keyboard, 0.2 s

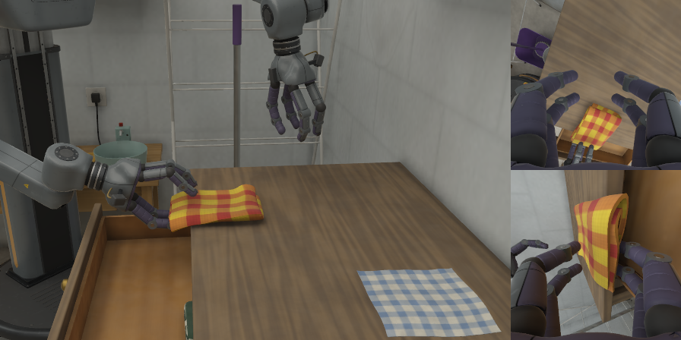R -149 514 1078, 93 34 11, -34 94 -4, 50, tips 22 -34 176, 22 35 176, -22 35 176, -22 -36 176. L 105 380 1199, 18 98 2, 52 -7 -85, 59, tips 22 39 176, 22 -39 176, -22 -39 176, -22 39 176. Camera 1314, 1 38 93, 100 -1 0

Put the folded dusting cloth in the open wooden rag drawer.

R> a1 r5 x10 thumb 0 3 0 index 0 -3 0 middle 0 -3 0 ring 0 3 0 L> x1
